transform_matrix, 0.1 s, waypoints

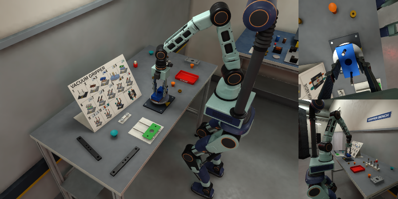R 393 183 937, 0 0 -100, -100 -1 0, 55. Base. Camera -167 1172 1857, 41 -63 -65, -84 -54 0
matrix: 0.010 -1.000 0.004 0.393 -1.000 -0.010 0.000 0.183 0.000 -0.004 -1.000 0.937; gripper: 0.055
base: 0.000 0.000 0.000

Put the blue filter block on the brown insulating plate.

matrix: 0.012 -1.000 0.004 0.392 -1.000 -0.012 0.002 0.182 -0.002 -0.004 -1.000 0.935; gripper: 0.046
